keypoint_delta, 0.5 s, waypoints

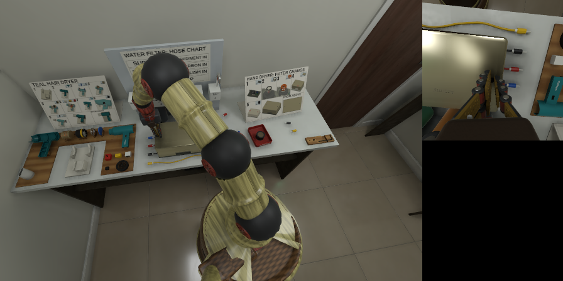R -298 865 561, 0 100 0, -96 0 -29, 6. Head -32 59. Camera 993, 0 86 51, 100 -1 0

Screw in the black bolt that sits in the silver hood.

R501499501489500480511500524
